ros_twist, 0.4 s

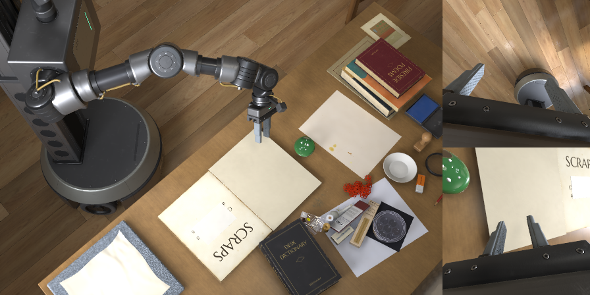R 721 -261 829, 3 -56 -82, -57 -69 45, 38. L 564 386 902, 0 0 -100, 0 -100 0, 110. Camera 650 -1066 2364, -4 44 -90, 100 3 -3

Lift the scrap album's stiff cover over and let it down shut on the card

right_twist: {linear: {x: 0.060, y: 0.068, z: -0.052}, angular: {x: -0.03, y: -0.07, z: -0.07}}
right_gripper: {position: 0.041}
left_twist: {linear: {x: 0.000, y: 0.000, z: 0.000}, angular: {x: 0.00, y: 0.00, z: 0.00}}
left_gripper: {position: 0.110}
